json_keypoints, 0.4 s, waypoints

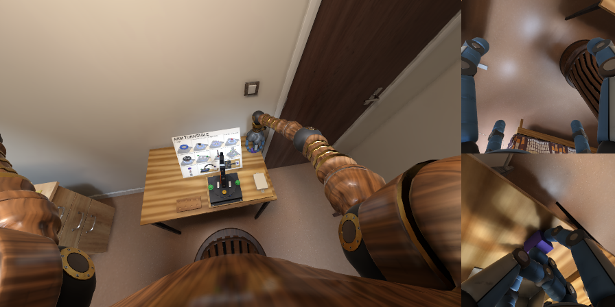R 742 -272 25, -21 2 -98, -97 10 21, 0, tips 0 33 117, 28 0 184, 0 -6 152, -28 0 184. L 0 673 420, 0 -1 -100, 95 -32 1, 195, tips 0 110 179, 110 0 179, 0 -110 179, -110 0 179. Base. Camera 106 -7 987, 54 -7 -84, -13 -99 0
{"right": {"points": [767.2, -274.7, 142.2, 752.1, -272.9, 22.8, 732.7, -270.9, 26.9], "thumb": [0.0, 33.1, 117.0], "index": [28.2, 0.0, 183.5], "middle": [0.0, -6.3, 152.0], "ring": [-27.9, 0.0, 184.1]}, "left": {"points": [-0.5, 674.3, 540.5, 102.0, 638.9, 421.2, -101.9, 708.1, 419.8], "thumb": [0.0, 109.8, 178.8], "index": [109.8, 0.0, 178.8], "middle": [0.0, -109.8, 178.8], "ring": [-109.8, 0.0, 178.8]}, "base": [0.0, 0.0, 0.000]}

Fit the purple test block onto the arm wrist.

{"right": {"points": [766.8, -274.6, 150.0, 751.7, -272.9, 30.6, 732.2, -270.8, 34.8], "thumb": [0.0, 34.1, 119.5], "index": [19.6, 0.0, 181.3], "middle": [0.0, -14.4, 145.1], "ring": [-19.6, -0.9, 181.9]}, "left": {"points": [-0.1, 674.2, 540.6, 102.4, 638.8, 421.3, -101.6, 708.0, 419.9]}}
